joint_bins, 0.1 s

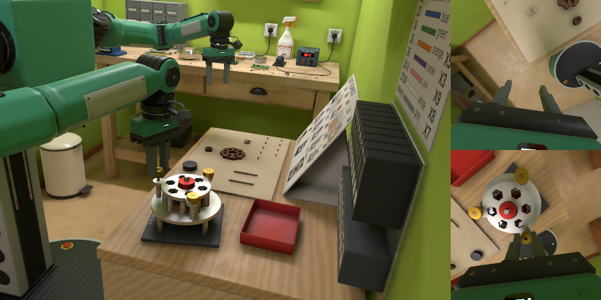R joints 80 49 -80 120 -95 95 -85, 490 -200 131, 0 0 -100, -42 -91 0, 23. L joints 53 75 -41 117 88 -106 -7, 470 429 184, 0 0 -100, -70 -71 0, 60. Torso joints 593. Camera 766 -878 503, -17 90 -41, 98 21 6

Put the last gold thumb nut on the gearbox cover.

128 128 128 128 128 128 128 45 128 128 128 128 128 128 128 140 128
